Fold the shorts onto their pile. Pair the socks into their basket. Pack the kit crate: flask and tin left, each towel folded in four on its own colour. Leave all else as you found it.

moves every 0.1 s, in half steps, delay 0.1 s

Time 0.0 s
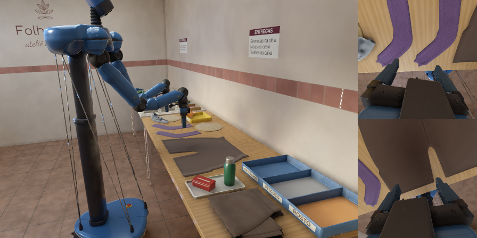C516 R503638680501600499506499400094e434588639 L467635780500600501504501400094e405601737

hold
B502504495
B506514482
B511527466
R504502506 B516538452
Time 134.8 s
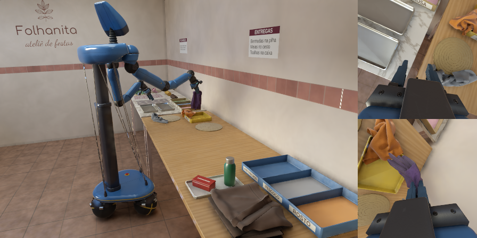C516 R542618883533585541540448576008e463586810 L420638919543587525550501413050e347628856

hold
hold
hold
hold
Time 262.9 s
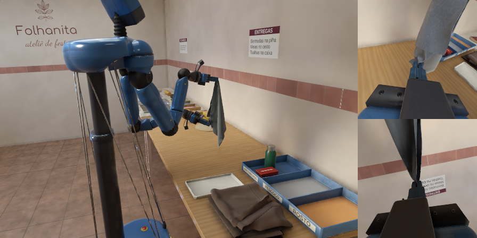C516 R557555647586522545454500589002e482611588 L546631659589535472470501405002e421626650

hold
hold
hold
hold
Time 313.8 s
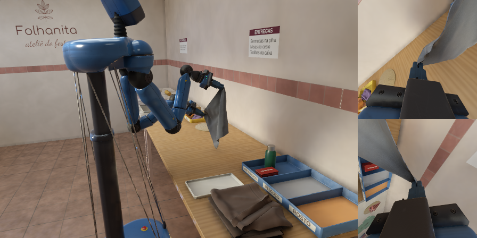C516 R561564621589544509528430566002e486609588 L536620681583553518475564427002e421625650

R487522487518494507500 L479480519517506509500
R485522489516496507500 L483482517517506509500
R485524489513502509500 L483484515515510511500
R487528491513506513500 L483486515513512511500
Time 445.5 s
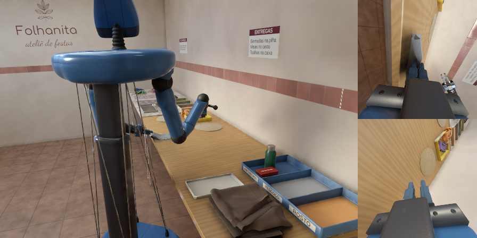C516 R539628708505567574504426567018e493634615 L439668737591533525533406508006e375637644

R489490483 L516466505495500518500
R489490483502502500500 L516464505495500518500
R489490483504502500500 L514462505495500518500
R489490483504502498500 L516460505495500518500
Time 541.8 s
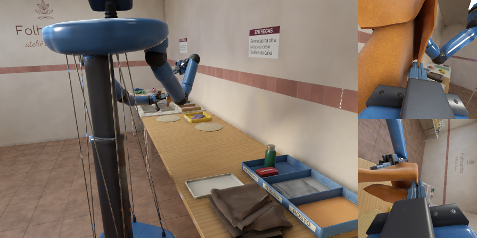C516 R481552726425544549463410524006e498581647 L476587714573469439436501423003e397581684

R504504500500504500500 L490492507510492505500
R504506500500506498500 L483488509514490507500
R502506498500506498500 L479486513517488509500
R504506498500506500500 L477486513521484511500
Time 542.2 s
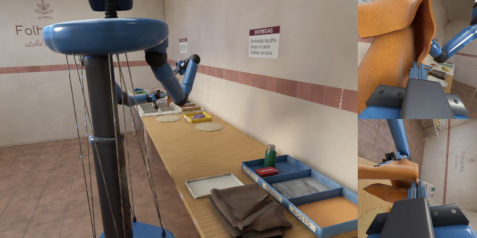C516 R481553726427545551463411525006e497582646 L474586715577476441440504420003e394584681

R506508498500508500500 L477484515521482511500
R506510498500510498500 L475482516523482511500
R506510498500510498500 L475480516523482511500
R504510500500508500500 L477480515523482511500
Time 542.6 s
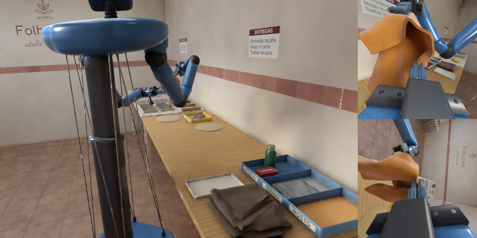C516 R482555726430545556464411528006e496584644 L469583719586493449450513414003e388589676

R504510502498508500500 L479478515523484511500
R504510502498508500500 L481480517523486513500
R504512502500508498500 L481478517523486515500
R504516500500508498500 L479476519525486518500
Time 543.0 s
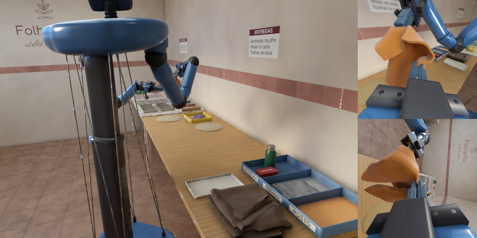C516 R483557726434546560466411531006e495586642 L464578722591510460459524412003e384592674

R502516498498510498500 L479476521527486520500
R502516500498510498500 L477474521527486520500
R500516500498510500500 L477472523527484518500
R500514500498510500500 L479472523525484518500
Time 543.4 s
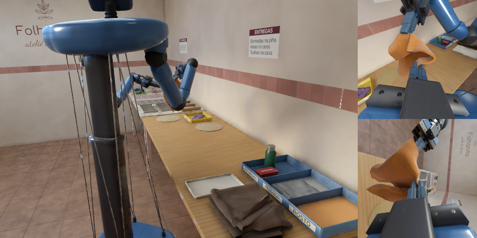C516 R484561726439547564467412534006e493588639 L459573727592530474464536414003e383591676

R502514500500508498500 L483476523525486518500
R502514500500506498500 L485482521521490515500
R502510502498506500500 L487486515517492511500
R502508502498506500500 L491488511513492509500
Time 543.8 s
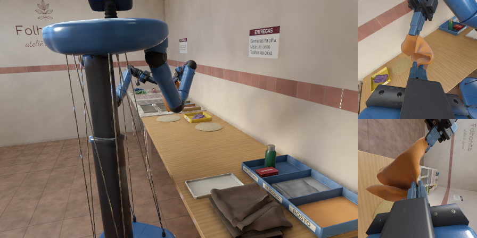C516 R485564727444548567468412536006e491591636 L455568732589545491468547418003e384589678

R500506500500504500504 L494492506508494504500
R500502498 L496496502504498502500
R500500498
hold
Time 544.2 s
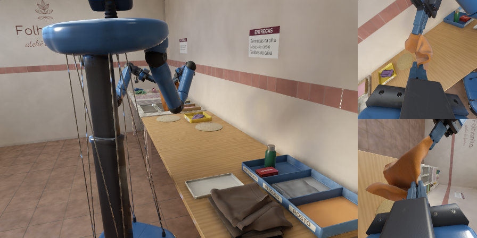C516 R485566727446549568470413538006e490591635 L453566734587550498469551420003e384589679

hold
hold
R500500500500500500511
hold
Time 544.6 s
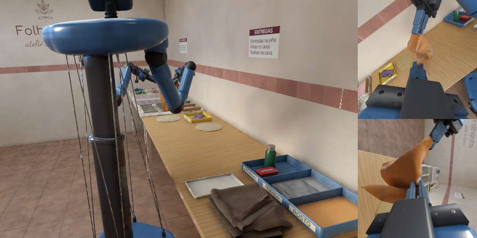C516 R485566727446549568470413538010e490591635 L453566734587550497469551420003e384589679

R500498498500500500510
hold
R500498498
R507492490 L500496500
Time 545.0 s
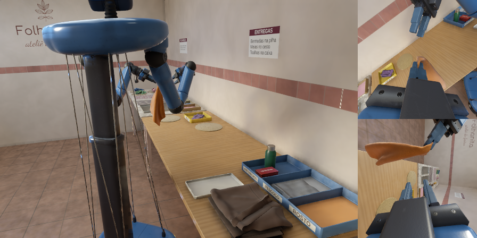C516 R485566727446549568470413538031e490591635 L453566734587550497469551420003e384589679

R513486481
R522478469 L500494500
R529472460 L500492500
R530472464 L500490498
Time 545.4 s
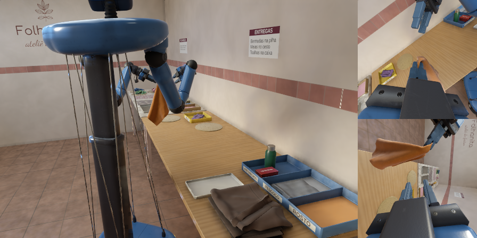C516 R488563723446549568470413538031e492591635 L453566734587550497469551420003e384588679

R526476472 L502490498
R513488485
R502496496
hold
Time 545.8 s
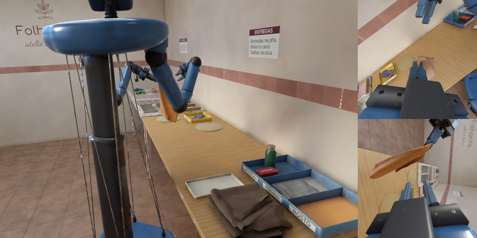C516 R493558717446548569470413538031e496590634 L454564734587550497469551420003e384588680

hold
hold
hold
hold
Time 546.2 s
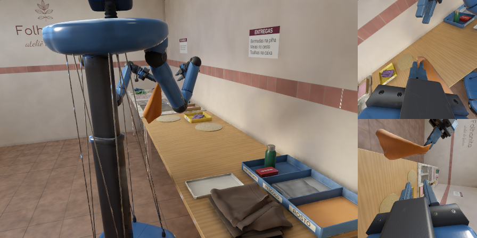C516 R493558717446549568470413538031e497590634 L453564734587550497469551420003e384588680

hold
hold
hold
hold
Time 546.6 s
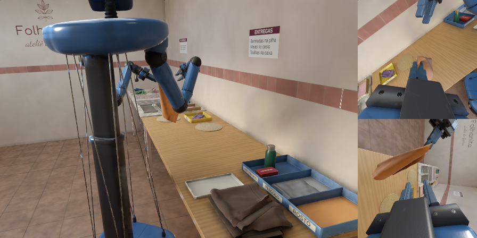C516 R493558717446549568470413538031e497590634 L453564734587550497469551420003e384588680

hold
hold
hold
hold
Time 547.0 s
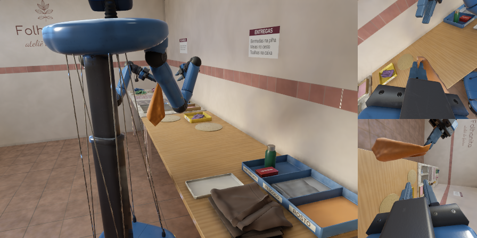C516 R493558717446549568470413538031e497590634 L453564734587550497469551420003e384588680

hold
hold
hold
hold
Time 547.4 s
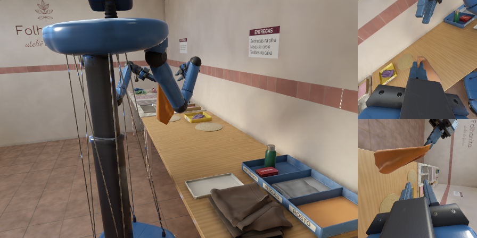C516 R493558717446549568470413538031e497590634 L453564734587550497469551420003e384588680

hold
hold
hold
hold
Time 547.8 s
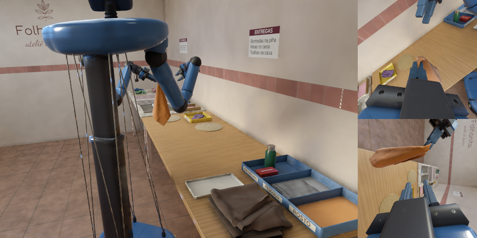C516 R493558717446549568470413538031e497590634 L453564734587550497469551420003e384588680

hold
hold
hold
hold
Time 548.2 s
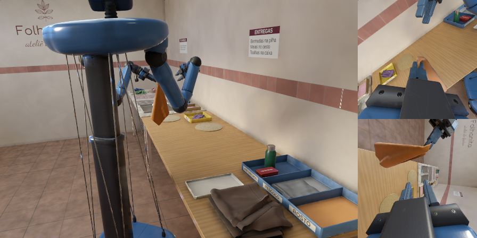C516 R493558717446549568470413538031e497590634 L453564734587550497469551420003e384588680

hold
hold
hold
hold
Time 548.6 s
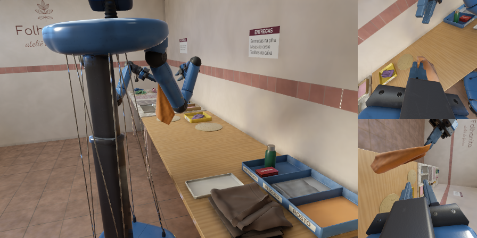C516 R493558717446549568470413538031e497590634 L453564734587550497469551420003e384588680

hold
hold
hold
hold
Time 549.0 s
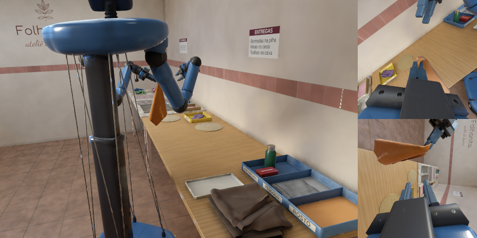C516 R493558717446549568470413538031e497590634 L453564734587550497469551420003e384588680

hold
hold
hold
hold
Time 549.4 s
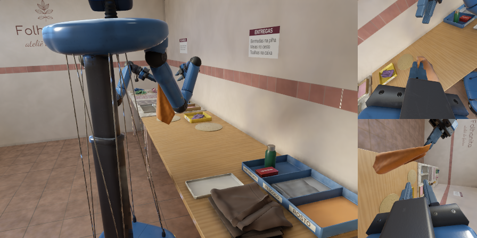C516 R493558717446549568470413538031e497590634 L453564734587550497469551420003e384588680

hold
hold
hold
hold
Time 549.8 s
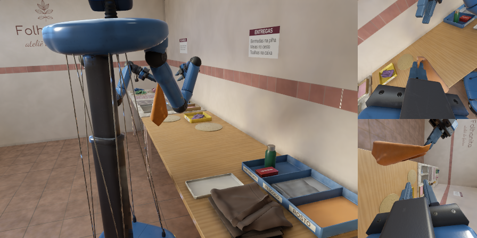C516 R493558717446549568470413538031e497590634 L453564734587550497469551420003e384588680

hold
hold
hold
hold
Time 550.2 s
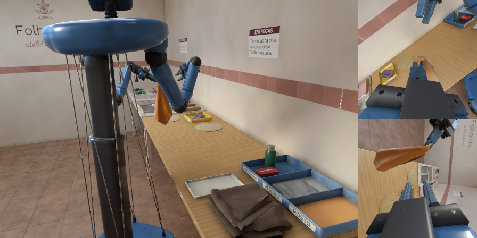C516 R493558717446549568470413538031e497590634 L453564734587550497469551420003e384588680

hold
hold
hold
hold
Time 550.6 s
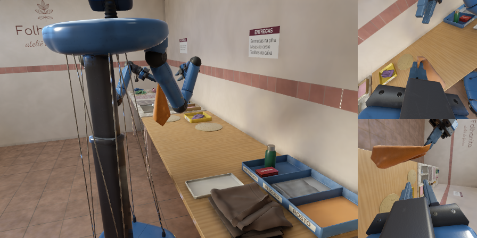C516 R493558717446549568470413538031e497590634 L453564734587550497469551420003e384588680

hold
hold
hold
hold
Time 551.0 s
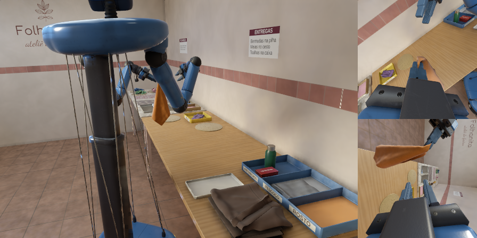C516 R493558717446549568470413538031e497590634 L453564734587550497469551420003e384588680

hold
hold
hold
hold
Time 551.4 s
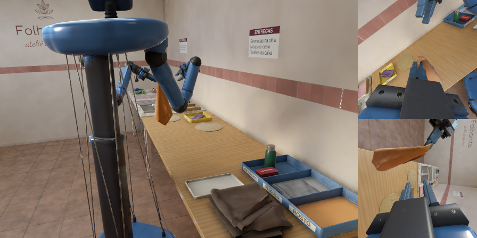C516 R493558717446549568470413538031e497590634 L453564734587550497469551420003e384588680

hold
hold
hold
hold
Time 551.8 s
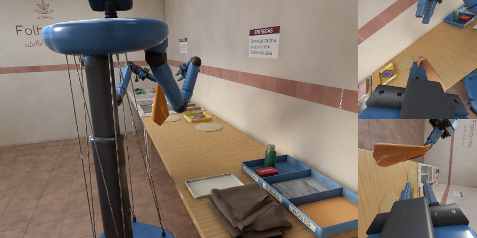C516 R493558717446549568470413538031e497590634 L453564734587550497469551420003e384588680

hold
hold
hold
hold
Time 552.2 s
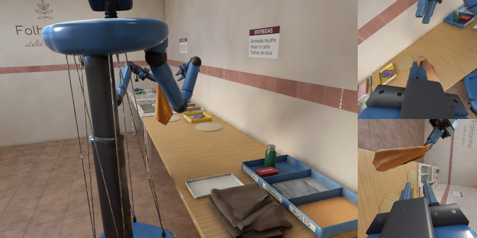C516 R493558717446549568470413538031e497590634 L453564734587550497469551420003e384588680

hold
hold
hold
hold
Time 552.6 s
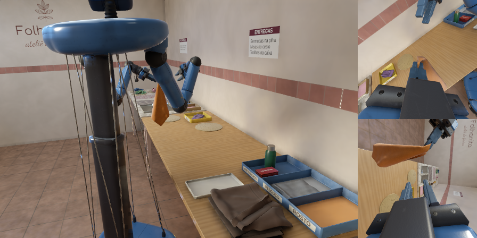C516 R493558717446549568470413538031e497590634 L453564734587550497469551420003e384588680

hold
hold
hold
hold
